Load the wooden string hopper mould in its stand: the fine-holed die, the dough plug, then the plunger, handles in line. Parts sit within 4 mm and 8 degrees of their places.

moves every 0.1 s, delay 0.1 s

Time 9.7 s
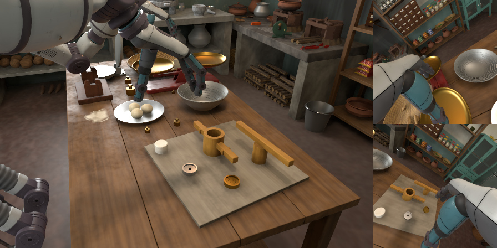C532 R490574407500600500594500533119t521486652i530630654m506630655e406512299 L471588583500600500406500467119t521513652i530370654m506370654e366613588

hold
B496500500
B484500500
B469500500
B455500500
B445500500
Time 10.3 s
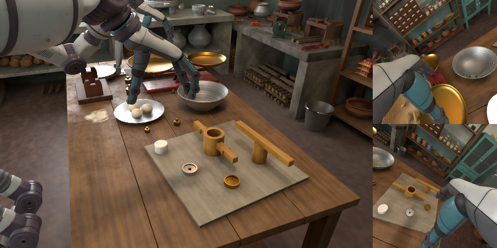C532 R484575405499600500594501533119t521486652i530630654m506630655e400512297 L464589580499600500406499467119t521513652i530370654m506370654e361613586

B439500500
B440500500
B445500500
B455500501
B468500501
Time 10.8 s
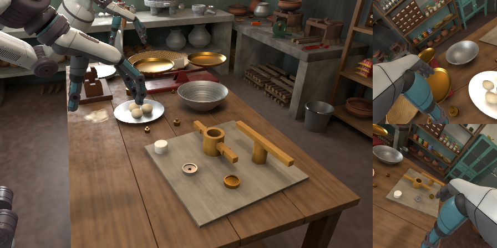C532 R453574394500600500594500533119t521486652i530630654m506630655e372512287 L434587570500600500406500467119t521513652i530370654m506370654e332613576

B483500500
B495500503
B501501511
B501502523
B498503535
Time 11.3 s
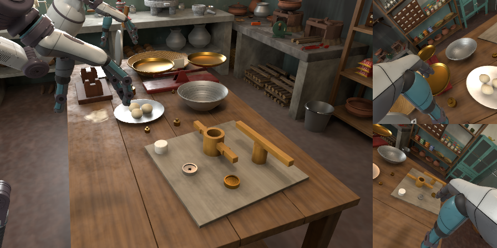C532 R449574396500600500594500535119t521486652i530630654m506630655e366512285 L426588571500600500406500465119t521514652i530370654m506370654e322613574

B496503546
B495504555
B495505563
B495505570
B495505576
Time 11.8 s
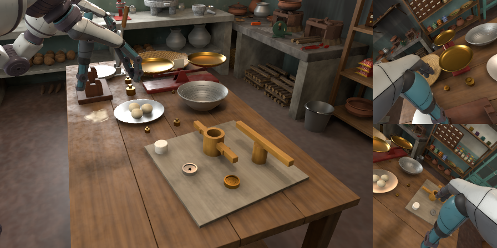C532 R450574430500600500585500552119t521486652i530630654m506630655e388512304 L394587597500600500415500448119t521514652i530370654m506370654e295613581

B494505579
B494506581
B494506581
B495506580
B495505576
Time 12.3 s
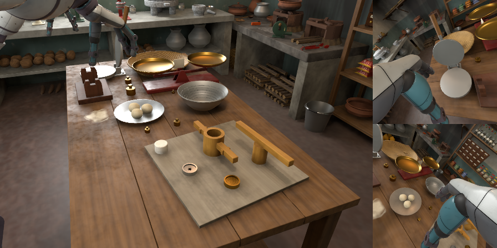C532 R440574481500600500566500575119t521486652i530630654m506630655e416511342 L338588625500600500434500425119t521514652i530370654m506370654e248613580

B495505570
B495504564
B496504556
B497503546
B498503535
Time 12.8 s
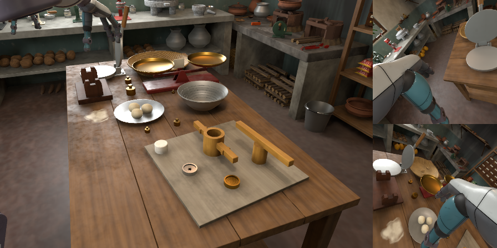C532 R421574519500600500547500588119t521486652i530630654m506630655e432511380 L288588635500600500453500412119t521514652i530370654m506370654e210613569

B499502525
B499501513
hold
hold
hold
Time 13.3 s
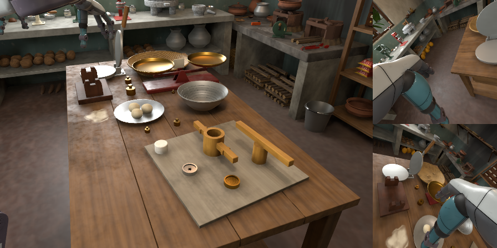C532 R414574528500600500541500591119t521486652i530630654m506630655e434512392 L275588635500600500458500409119t521514652i530370654m506370654e198613564

hold
hold
hold
hold
hold
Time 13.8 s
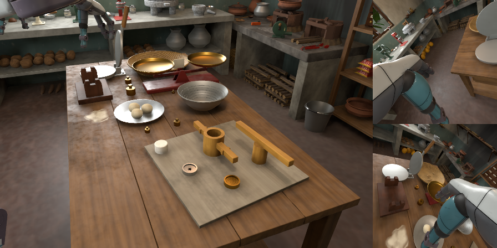C532 R415574528500600500541500591119t521486652i530630654m506630655e434512392 L275588635500600500458500409119t521514652i530370654m506370654e198613564

R505501497500501500500t500502501i500498501m500498500
R509502494t500505501i500495501m500495500
R515503490500502500500t500504501m500495500
R520504487500503500500t500505501i500495500m500495500
R520504487500504500500t500504500i500496500m500495500
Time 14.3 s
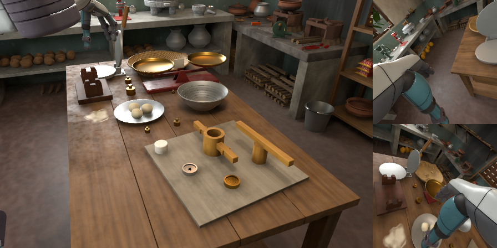C532 R419575525500600500544500590114t522491653i530624655m506625654e435520389 L275588635500600500458500409119t521514652i530370654m506370654e198613564

R518504489500503500500t500508501i500497501m500498500e503580500
R517505489499503500500t500501500i500499500m500499500e498561501
R517505487498503499500m500499500e495540497
R518502486499503499500e494535496
R527508479499505499500e489547494
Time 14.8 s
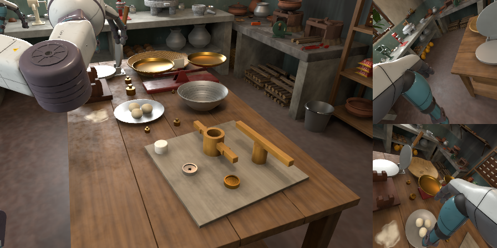C532 R428576519500600501548500588106t522495653i530620655m506622654e435556387 L275587635500600500458500409119t521514652i530370654m506370654e198612564

R538509474499506499500e485552493
R544509472499507499500e484543491
R544510471499507500500e484536489
R543508470499507500500
R543508470499507499500
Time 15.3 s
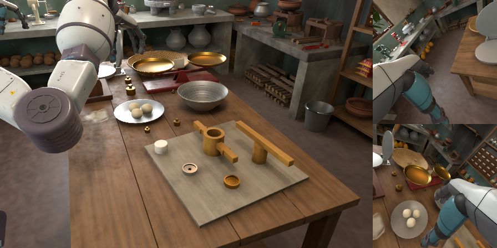C532 R448581505499600501558500582106t522495653i530620655m506621654e428581383 L275588635500600500458500409119t521514652i530370654m506370654e198613564

R542509472499507499500
R542509473499507499500
R542509473499506499500
R541508472499506499500
R540507472500507499500
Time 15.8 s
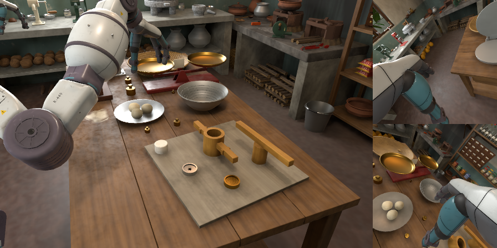C532 R470586490499600500567501574106t522495653i530620655m506621654e421591380 L275588635500600500458500409119t521514652i530370654m506370654e198613564

R540506472500507499500
R540508473499507499500
R540509473499507499500
R542510473500507499500
R543510472500507499500
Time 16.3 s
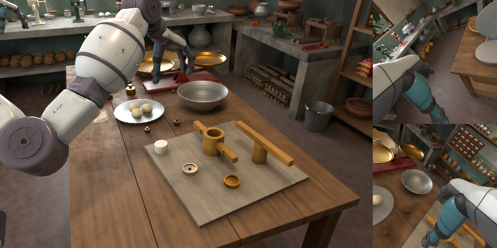C532 R491591476499600500576501566106t522495653i530620655m506621654e418594377 L275588635500600500458500409119t521514652i530370654m506370654e198613564

R543509472499507499500
R542509472499507499500
R541510473500507499500e502494498
R540512475500506498500
R538518477500506498500
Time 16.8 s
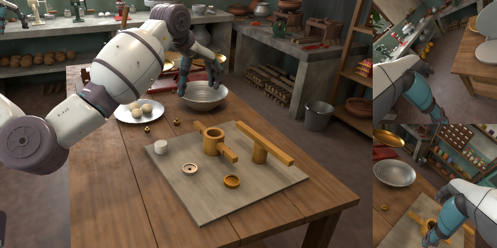C532 R513596461498600500583501556106t522495653i530620655m506621654e418593377 L275588635500600500458500409119t521514652i530370654m506370654e198613564

R533526480500507499500
R521530487499506499500
R508530495499505499500
R501523500
R500515501500502499500
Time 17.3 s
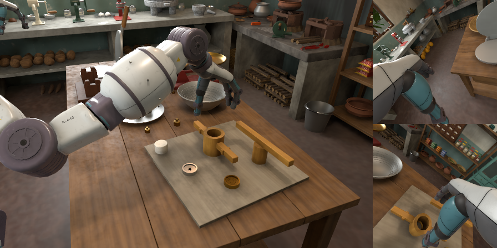C532 R524610454499600500588501547106t522495653i530620655m506621654e418595377 L275588635500600500458500409119t521514652i530370654m506370654e198613564

R500507501
hold
hold
R500500500
R500503500t500503500i500497500m500496500
R500507500t500504500i500495500m500495500
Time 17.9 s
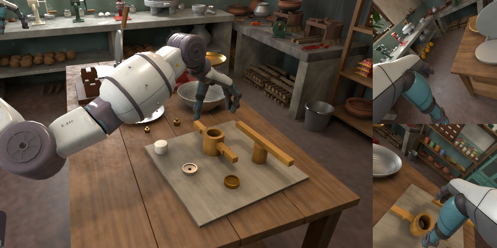C532 R524613454500600500589501546106t522495653i530620655m506621654e416597377 L275588635500600500458500409119t521514652i530370654m506370654e198613564

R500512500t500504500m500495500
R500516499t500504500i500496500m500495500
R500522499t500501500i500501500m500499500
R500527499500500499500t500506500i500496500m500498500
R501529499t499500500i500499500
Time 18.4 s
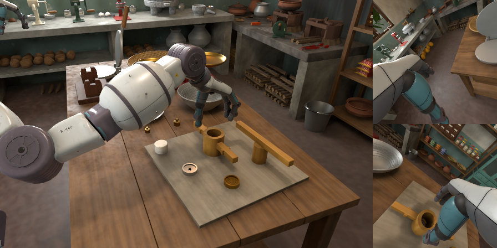C532 R524621454499600500589501546094t522500654i530615655m506615654e415600377 L275588635500600500458500409119t521514652i530370654m506370654e198613564

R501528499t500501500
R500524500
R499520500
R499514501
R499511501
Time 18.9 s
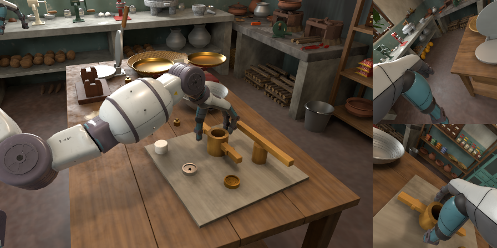C532 R524634454500600500589500546092t521502654i530614655m506615654e411605378 L275588635500600500458500409119t521514652i530370654m506370654e198613564

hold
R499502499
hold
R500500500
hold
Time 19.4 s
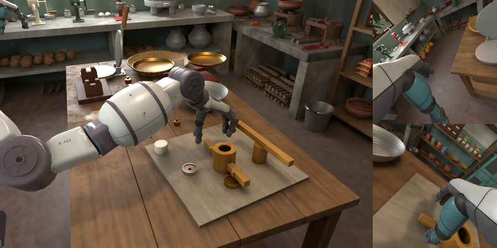C532 R524636454500600500589500546091t521502654i530614655m506614654e410606378 L275588635500600500458500409119t521514652i530370654m506370654e198613564

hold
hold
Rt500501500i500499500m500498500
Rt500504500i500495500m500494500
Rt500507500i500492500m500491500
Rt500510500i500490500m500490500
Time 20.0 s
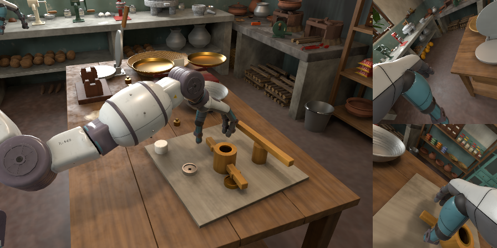C532 R524636454500600500589500546085t522505654i530610655m506610654e410606378 L275588635500600500458500409119t521514652i530370654m506370654e198613564

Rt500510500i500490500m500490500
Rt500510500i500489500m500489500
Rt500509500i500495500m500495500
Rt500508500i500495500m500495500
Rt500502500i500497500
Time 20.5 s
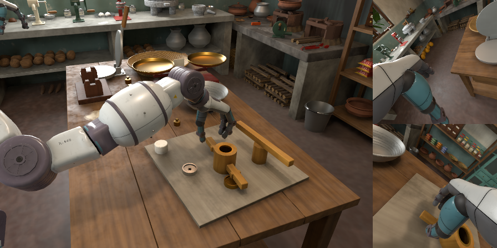C532 R524636454500600500589500546056t522519654i530596655m506596654e410606378 L275588635500600500458500409119t521514652i530370654m506370654e198613564

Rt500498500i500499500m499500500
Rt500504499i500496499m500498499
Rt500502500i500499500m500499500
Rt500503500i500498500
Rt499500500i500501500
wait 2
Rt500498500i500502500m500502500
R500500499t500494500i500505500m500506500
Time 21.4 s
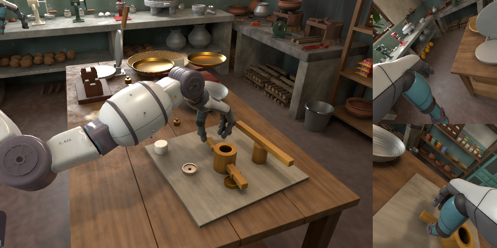C532 R524636454500600500589500546049t521523653i530593654m506593654e410606378 L275588635500600500458500409119t521514652i530370654m506370654e198613564

Rt500491500i500508500m500509500
R501500498t500489500i500510500m500510500
R501500497500501500500t500489500i500511500m500511500
R501500497t500489500i500511500m500511500
R501500497t501490500i500510500m500510500
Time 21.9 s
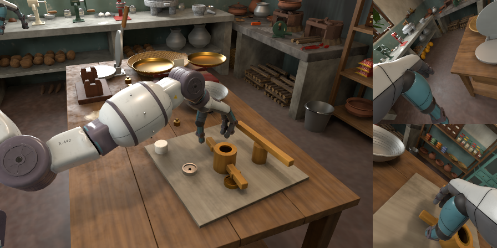C532 R524636453500600500589500546074t521511653i530605654m506605655e410606377 L275588635500600500458500409119t521514652i530370654m506370654e198613564

R501500496
R502500496500501500500t500497500
R503500495t500499500
R503500495500501500500
R503500494500501500500
